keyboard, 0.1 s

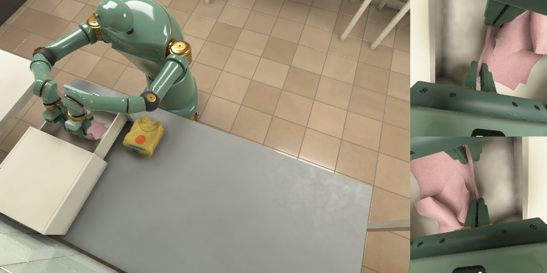R -654 967 458, 1 91 -40, -34 -38 -86, 2. L -576 969 422, -24 92 -30, 35 37 86, 9. Base. Camera 1060, -2 92 39, 100 2 0

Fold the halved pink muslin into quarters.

R> d1 r8 w2 x2 L> d1 r9 w2 x4
